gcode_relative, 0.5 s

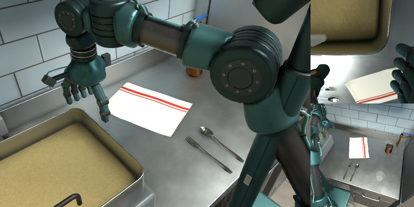R -210 589 218, 0 0 -100, 0 100 0, 101, tips 0 -62 145, 35 57 146, 12 57 146, -12 57 146, -35 57 146. Camera -486 67 697, 54 55 -64, 73 -68 4

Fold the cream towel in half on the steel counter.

G91 G1 X0.0 Y0.0 Z0.0 A0.0 B0.0 C0.0 S66.7
M100 (thumb) 0.0 10.5 -0.6
M100 (index) 0.0 -5.1 0.5
M100 (middle) 0.0 -17.8 -0.5
M100 (ring) 0.0 -17.8 -0.5
M100 (little) 0.0 -17.8 -0.5
